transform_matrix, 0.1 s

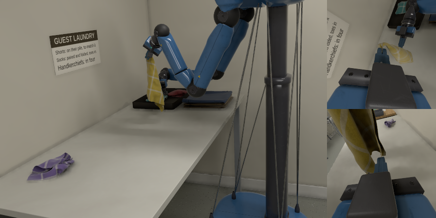R 573 5 168, 3 95 -31, 100 -3 0, 0. L 543 78 387, 62 -52 -59, -75 -20 -63, 2. Base. Camera -262 1768 601, 39 -88 -27, -92 -38 -8
right matrix: 0.006 1.000 0.026 0.573 0.310 -0.026 0.950 0.005 0.951 0.003 -0.310 0.168; gripper: 0.000
left matrix: -0.206 -0.754 0.624 0.543 -0.831 -0.202 -0.518 0.078 0.516 -0.625 -0.585 0.387; gripper: 0.002
base: 0.000 0.000 0.000

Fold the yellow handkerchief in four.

right matrix: 0.009 0.999 0.034 0.573 0.310 -0.035 0.950 0.005 0.951 0.002 -0.310 0.167; gripper: 0.026
left gripper: 0.000
